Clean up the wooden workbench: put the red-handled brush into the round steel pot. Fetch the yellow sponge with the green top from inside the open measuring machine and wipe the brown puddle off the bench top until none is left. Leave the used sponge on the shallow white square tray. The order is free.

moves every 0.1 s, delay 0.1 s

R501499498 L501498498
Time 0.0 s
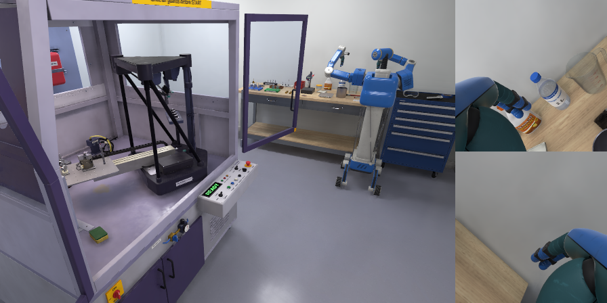C526 R956644999500600500546500589096t515488623i521606624m504606625e999619999 L846632999500600500454500411096t515512623i521394624m504394625e790642999

hold
Le503505506
R500498498 L500499498e505509510
L501500499t500496501i500504501m500505500
L507505500t500489501i500512501m500512500
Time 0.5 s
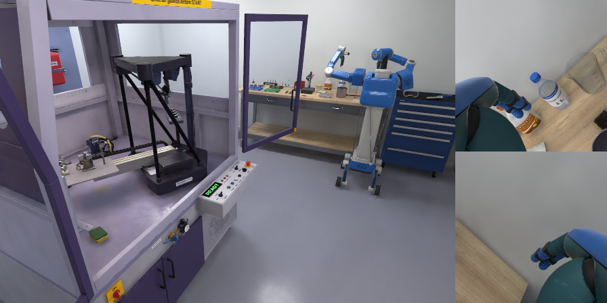C526 R956644999500600500546500589096t515488623i521606624m504606625e999619999 L846632999500600500454500411096t515512623i521395624m504394625e791644999

L515511501i500514501m500512500
L525520501500499500500t500487500i500511500m500512500
L533526502500498500500t500488500i500511500m500512500
L539531503501498500500t500487500i500511500m500512500
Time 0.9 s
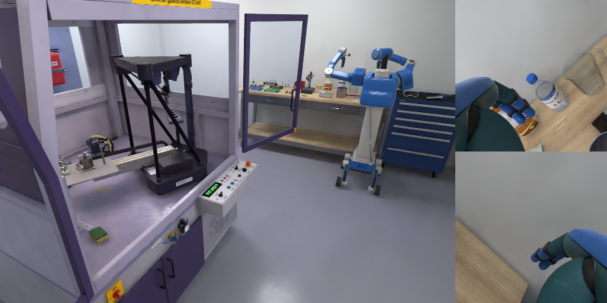C526 R956644999500600500546500589096t515488623i521606624m504606625e999619999 L853638999500600500455500411073t515498624i521410626m504409625e791644999

L541532504501498500500t500495500i500502500m500501500e503493503
L543534504t500487499i500507499m500503499
L543534504500498499500t500499500i500501500m500501500e508483507
L543534504500498499500t500490499i500509499m500506499e514501520
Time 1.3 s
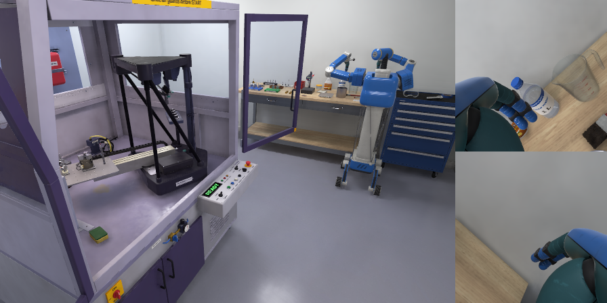C526 R956644999500600499546500589096t515488623i521606624m504606625e999619999 L869652999499600500457499410053t515485624i521419625m504416625e793638999

L543533504501498499500t500502500i500500501m500503500e523521533
L546534504501498499500i500499500
L546534505
L545534505500498500500
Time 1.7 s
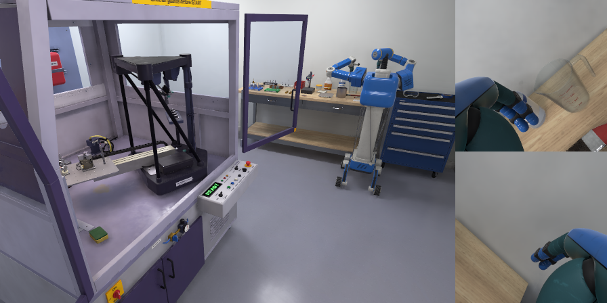C526 R956644999500600500546500589096t515488623i521606624m504606625e999619999 L886666999499600500460500408050t515485624i521420626m504419625e803648999

L544535504500498500500
L542535503501498500500
L540536502501498500500
L536537502
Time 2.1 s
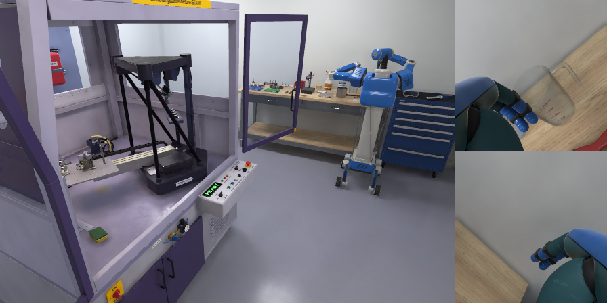C526 R956644999500600500546500589096t515488623i521606624m504606625e999619999 L903680999499600500462500407051t515486624i521420625m504419625e818659999

L531538502500499499500
L524536501500499499500
L518532500
L512525500501499500500
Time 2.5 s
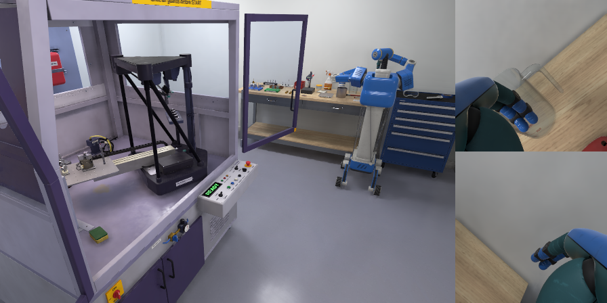C526 R957644999500600499546500589096t515488623i521606624m504606625e999619999 L915696999499600499464499407051t515486624i521420625m504419625e826668999

L508519500
L504510499
hold
hold
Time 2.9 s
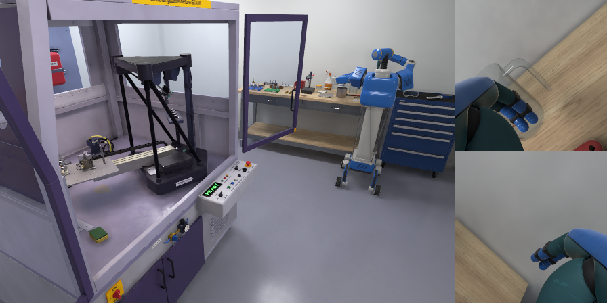C526 R956644999500600500546500589096t515488623i521606624m504606625e999619999 L918703999499600500465500406051t515486624i521420625m504419625e828672999

hold
hold
hold
L501497498
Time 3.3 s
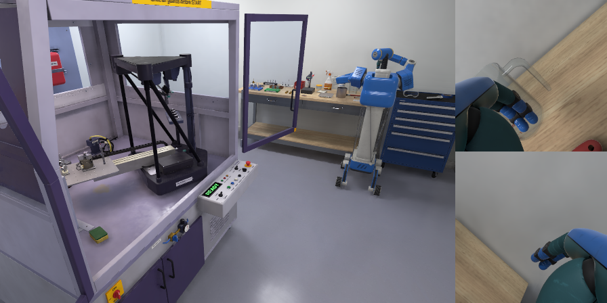C526 R956644999500600500546500589096t515488623i521606624m504606625e999619999 L917703999500600500465500406051t515486624i521420625m504419625e827671999

hold
hold
hold
L500508498
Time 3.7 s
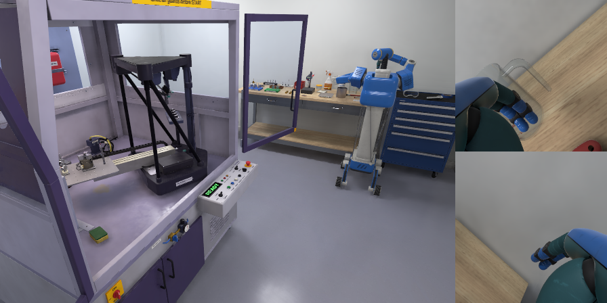C526 R956644999500600500546500589096t515488623i521606624m504606625e999619999 L918702999500600500465500406051t515486624i521420625m504419625e828671999

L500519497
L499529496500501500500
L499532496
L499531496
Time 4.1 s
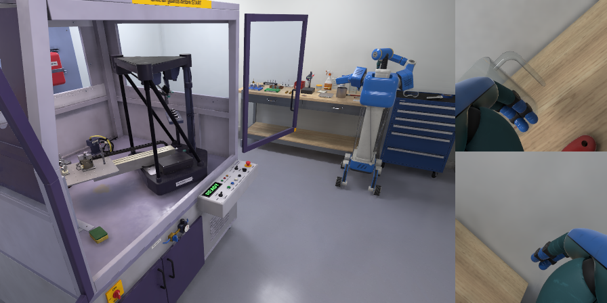C526 R956644999500600500546500589096t515488623i521606624m504606625e999619999 L917711999499600500464500407051t515486624i521420625m504419625e826676999

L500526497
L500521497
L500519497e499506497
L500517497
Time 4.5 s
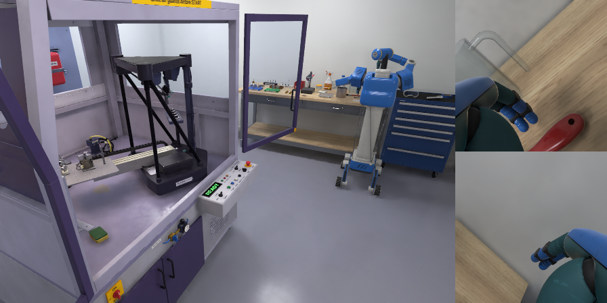C526 R956644999500600500546500589096t515488623i521606624m504606625e999619999 L917722999500600500464500407051t515486624i521420625m504419625e826680999

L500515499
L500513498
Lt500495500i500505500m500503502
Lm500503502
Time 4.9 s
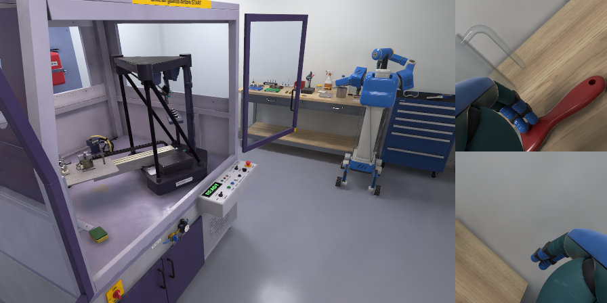C526 R956644999500600500546500589096t515488623i521606624m504606625e999619999 L917724999501600503464503407051t515486624i521420625m504421623e825681999

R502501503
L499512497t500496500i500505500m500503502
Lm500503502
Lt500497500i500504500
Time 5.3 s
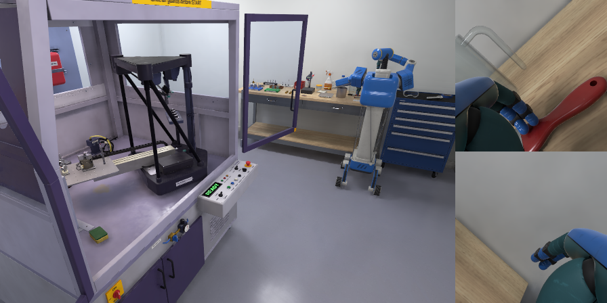C526 R956644999500600500546500589096t515488623i521606624m504606625e999619999 L918724999501600504464504407042t515480624i521423625m504424624e826681999

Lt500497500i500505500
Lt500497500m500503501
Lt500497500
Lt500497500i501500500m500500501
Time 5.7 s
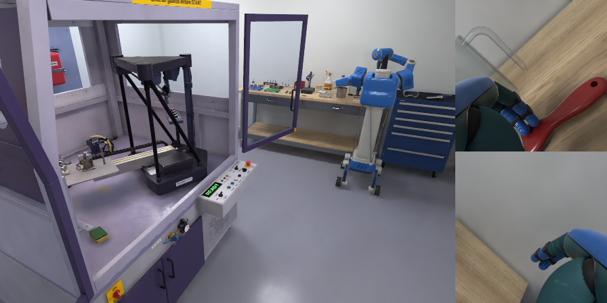C526 R957644999500600500546500589096t515488623i521606624m504606625e999619999 L918724999501600504464504407038t515477624i521424625m504425624e826681999

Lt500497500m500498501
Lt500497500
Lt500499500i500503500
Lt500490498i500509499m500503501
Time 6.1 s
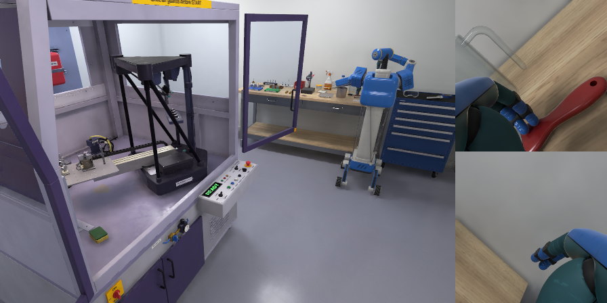C526 R956644999500600500546500589096t515488623i521606624m504606625e999619999 L917724999501600504464504407036t516474624i521422625m504423624e825681999

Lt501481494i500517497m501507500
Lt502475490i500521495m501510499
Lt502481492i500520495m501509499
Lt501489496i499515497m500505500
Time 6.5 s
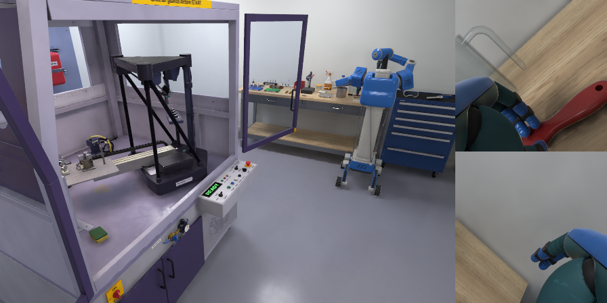C526 R957644999500600500546500589096t515488623i521606624m504606625e999619999 L918724999501600503464504407004t517453617i521435622m504433622e826681999

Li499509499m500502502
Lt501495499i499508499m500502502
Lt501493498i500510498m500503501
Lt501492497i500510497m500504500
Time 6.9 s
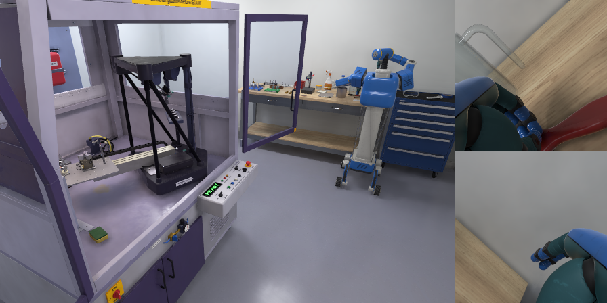C526 R957644999500600500546500589096t515488623i521606624m504606625e999619999 L918724999501600503464503407000t517449617i520441622m504438621e826681999

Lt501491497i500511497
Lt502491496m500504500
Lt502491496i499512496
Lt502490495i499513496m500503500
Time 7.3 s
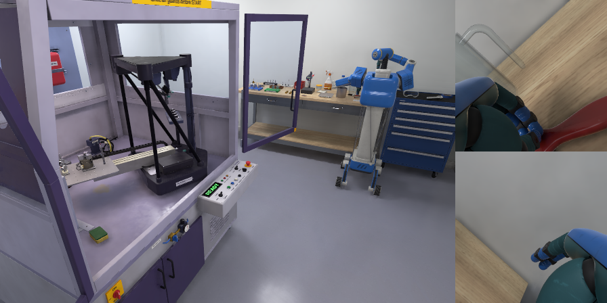C526 R956644999500600500546500589096t515488623i521606624m504606625e999619999 L918724999501600502464503407000t516448617i521441623m504442621e826681999

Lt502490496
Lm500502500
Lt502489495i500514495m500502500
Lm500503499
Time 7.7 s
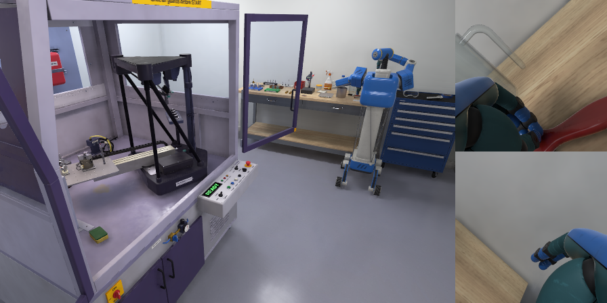C526 R956644999500600500546500589096t515488623i521606624m504606625e999619999 L918724999501600502464503407000t516448618i521441623m504443622e826681999

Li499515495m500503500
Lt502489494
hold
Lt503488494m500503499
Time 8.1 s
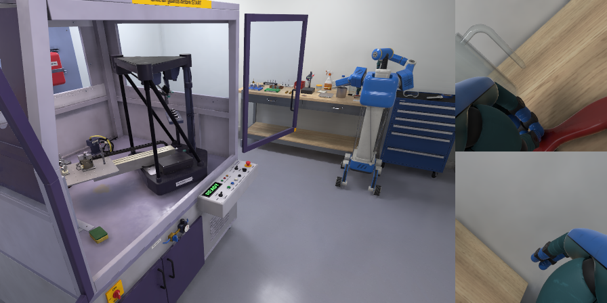C526 R956644999500600500546500589096t515488623i521606624m504606625e999619999 L918724999501600502464503407000t515447618i521442624m504444622e826681999

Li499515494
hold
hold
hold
